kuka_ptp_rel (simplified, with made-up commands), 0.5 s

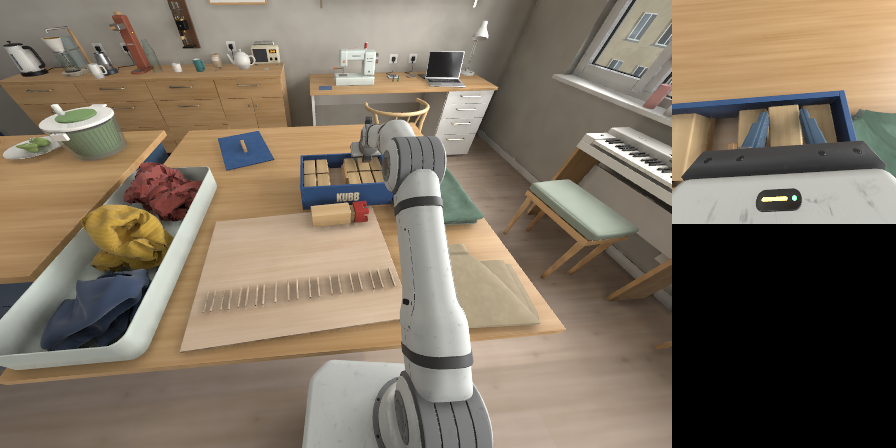R joints -6 51 63 3 23 -5, 895 91 949, 68 9 -73, 14 -99 1, 44. Torso joints 432. Base. Head 3 46. Camera 4 154 1465, 70 3 -72, 5 -100 0

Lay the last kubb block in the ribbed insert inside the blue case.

PTP_REL {A1 0.10, A2 -0.13, A3 0.28, A4 0.85, A5 -0.13, A6 -0.71}
GRIP(59.2)
